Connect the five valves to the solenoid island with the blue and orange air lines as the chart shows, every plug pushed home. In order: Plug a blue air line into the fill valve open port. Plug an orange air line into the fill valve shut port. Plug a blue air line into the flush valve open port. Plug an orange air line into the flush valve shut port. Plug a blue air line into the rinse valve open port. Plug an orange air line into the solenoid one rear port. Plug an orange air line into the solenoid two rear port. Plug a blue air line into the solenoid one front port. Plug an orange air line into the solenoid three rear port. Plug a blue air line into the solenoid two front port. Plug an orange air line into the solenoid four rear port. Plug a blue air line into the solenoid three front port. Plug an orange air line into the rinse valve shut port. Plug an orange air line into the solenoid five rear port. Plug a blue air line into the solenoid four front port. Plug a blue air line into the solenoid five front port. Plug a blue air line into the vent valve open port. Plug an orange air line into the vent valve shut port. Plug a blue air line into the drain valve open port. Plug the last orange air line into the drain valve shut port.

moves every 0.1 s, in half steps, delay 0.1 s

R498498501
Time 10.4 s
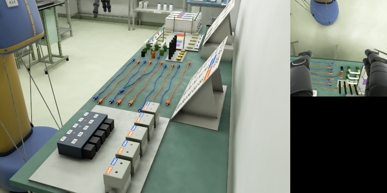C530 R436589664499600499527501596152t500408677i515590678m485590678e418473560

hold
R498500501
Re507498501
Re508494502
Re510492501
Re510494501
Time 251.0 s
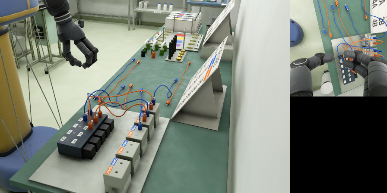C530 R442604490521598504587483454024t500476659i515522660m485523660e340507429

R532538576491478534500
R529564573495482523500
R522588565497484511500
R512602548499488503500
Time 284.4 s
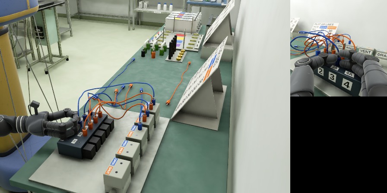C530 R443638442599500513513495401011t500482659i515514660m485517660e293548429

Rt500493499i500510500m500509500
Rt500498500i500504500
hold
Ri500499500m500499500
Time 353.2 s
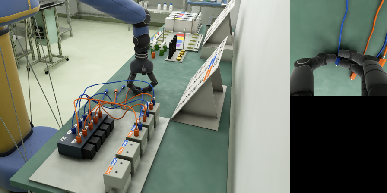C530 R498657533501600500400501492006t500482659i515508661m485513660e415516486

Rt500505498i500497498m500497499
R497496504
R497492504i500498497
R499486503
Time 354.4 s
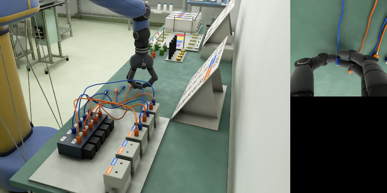C530 R498651533501600500400501492004t500484659i515508661m485513660e414512485

hold
R494476497500502496500
R490452490501506490500
R485428481504516482500
R481416474506530478500
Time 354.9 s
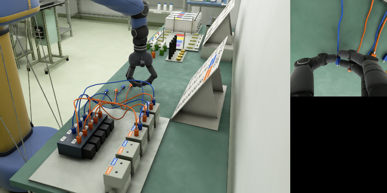C530 R497644532506600500400506496004t500484659i515508661m485513660e408507476

R478406469512546475500e422468411
R475404463516556475500e415472412
R474410457521564475500
R473418451525570475500
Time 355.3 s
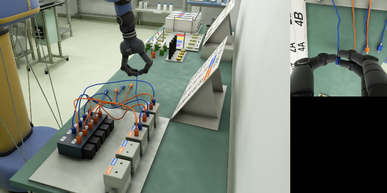C530 R493625524525597503408523532004t500484659i515508661m485513660e388501456

R466438446530572479500
R465444444534574479500
R463456440540576481500e385528426
R462466439545576482500e381530433
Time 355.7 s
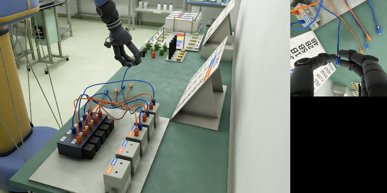C530 R486611512543590505444523579004t500484659i515508661m485513660e364505440

R464470438548576483500e382530441
R463476440550574484500e380538447
R466476441555572484500e380532456
R466482441559570486500
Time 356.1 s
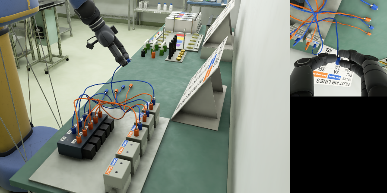C530 R479605499558581507498493600004t500484659i515508661m485513660e340511429

R464484442561570487500
R464484442563568486500
R464488442566564487500
R464490442568562488500e391512484
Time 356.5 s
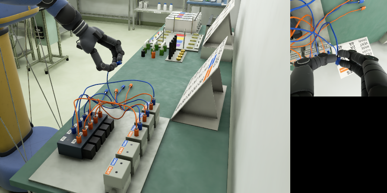C530 R472602486569572508543450575004t500484659i515508661m485513660e316517424

R465490444570560487500
R465492444572556486500
R464498442576552486500
R463498440578550485500
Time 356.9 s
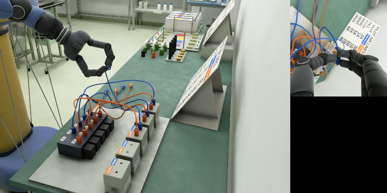C530 R465600473579560510558420516004t500484659i515508661m485513660e296518423

R460500440578546485500
R459502438578542485500
R457506434580538484500
R456508433579534482500
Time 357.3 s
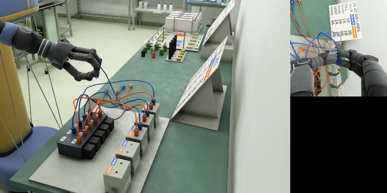C530 R456600460589545512544426450004t500484659i515508661m485513660e280517424

R452512428578528480500
R448516426575524479500
R443522417571518480500
R441528416565512481500
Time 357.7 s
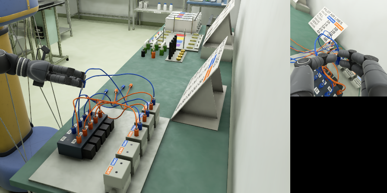C530 R446603443596526512521463410004t500484659i515508661m485513660e273517425

R440540414553508480500
R441554421541506480500e533538498
R457578442524502482500
R479592466510500485500
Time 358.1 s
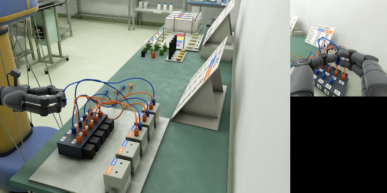C530 R433612425599508513513496401004t500484659i515508661m485513660e277523425

R500592488504502491500
R515576503501502493500
R522550511e540564510
R521526509e523544508
